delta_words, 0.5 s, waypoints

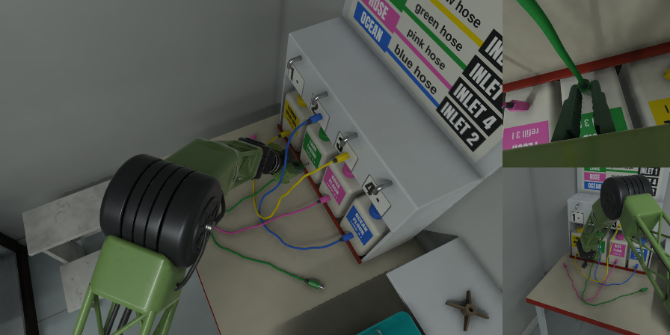R 141 962 531, 63 72 28, -41 0 91, 16. Base. Camera 1015, -1 88 48, 100 1 0

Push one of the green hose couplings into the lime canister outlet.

R right 12 away 6 tipaway 0 close 16 B500500500
